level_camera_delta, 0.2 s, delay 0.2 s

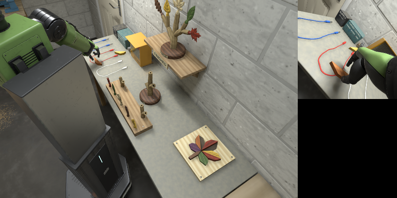R -414 927 1200, 12 98 -13, 73 0 69, 23, tips 15 21 125, 15 73 125, 6 43 74, -10 40 66. Base. Camera 986, 0 77 64, 100 0 0

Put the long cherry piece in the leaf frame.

R501501501501501500499t500500500i500500500m500500500r500500499 B500500500
